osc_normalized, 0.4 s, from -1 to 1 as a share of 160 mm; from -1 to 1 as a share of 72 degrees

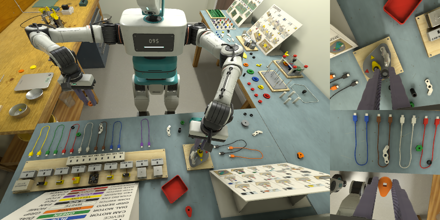R 389 -321 197, 0 0 -100, -3 -100 0, 28. L 616 197 169, -2 0 -100, -18 -98 0, 16. Base. Camera 865 25 782, -59 4 -81, 3 100 2

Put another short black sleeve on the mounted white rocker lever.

[0.000, 0.000, 0.000, 0.000, 0.000, 0.000, 0.99, 0.044, -0.048, -0.121, -0.003, -0.003, -0.004, 1.00, 0.000, 0.000, 0.000]
